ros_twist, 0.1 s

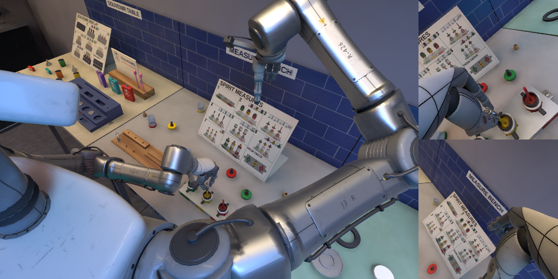R 600 -207 500, 0 0 -100, 100 0 0, 104, tips 9 -10 133, 25 112 135, 7 113 135, -11 113 131. L 479 -97 119, -4 -2 -100, -87 50 3, 1, tips 16 -37 135, 17 -62 136, 7 -47 76, -11 -44 68. Base. Camera -2 -281 892, 65 24 -72, 36 -93 1

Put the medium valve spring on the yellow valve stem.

right_twist: {linear: {x: 0.000, y: 0.000, z: 0.000}, angular: {x: 0.00, y: 0.00, z: 0.00}}
right_gripper: {position: 0.104}
right_thumb: {thumb_x: 0.000, thumb_y: 0.000, thumb_z: 0.000}
right_index: {index_x: 0.000, index_y: 0.000, index_z: 0.000}
right_middle: {middle_x: 0.000, middle_y: 0.000, middle_z: 0.000}
right_ring: {ring_x: 0.000, ring_y: 0.000, ring_z: 0.000}
left_twist: {linear: {x: -0.009, y: 0.003, z: -0.054}, angular: {x: 0.00, y: 0.00, z: 0.00}}
left_gripper: {position: 0.000}
left_thumb: {thumb_x: 0.000, thumb_y: 0.000, thumb_z: 0.000}
left_index: {index_x: 0.000, index_y: 0.000, index_z: 0.000}
left_middle: {middle_x: 0.000, middle_y: 0.000, middle_z: 0.000}
left_ring: {ring_x: 0.000, ring_y: 0.000, ring_z: 0.000}
cmd_vel: {linear: {x: 0.000, y: 0.000}, angular: {z: 0.00}}
